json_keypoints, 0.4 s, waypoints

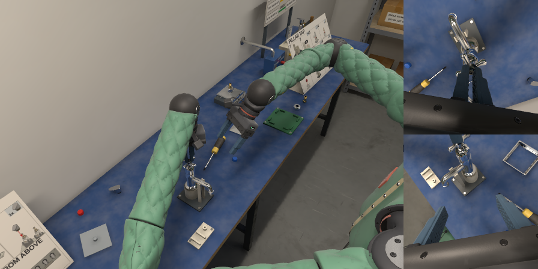R 633 7 218, 27 50 -82, 88 -48 -1, 80. L 702 134 210, -1 1 -100, 64 77 1, 8. Base. Camera 232 652 965, 45 -57 -68, -80 -60 -3
{"right": {"points": [600.1, -53.5, 316.6, 589.1, 31.3, 218.7, 676.8, -17.2, 218.1]}, "left": {"points": [702.9, 132.3, 330.3, 711.3, 144.3, 210.4, 693.4, 123.0, 210.3]}, "base": [0.0, 0.0, 0.000]}

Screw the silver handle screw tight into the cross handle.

{"right": {"points": [600.0, -53.3, 316.7, 589.0, 31.4, 218.6, 676.7, -17.0, 218.1]}, "left": {"points": [703.1, 132.4, 329.9, 713.6, 147.0, 210.0, 691.2, 120.4, 209.8]}}
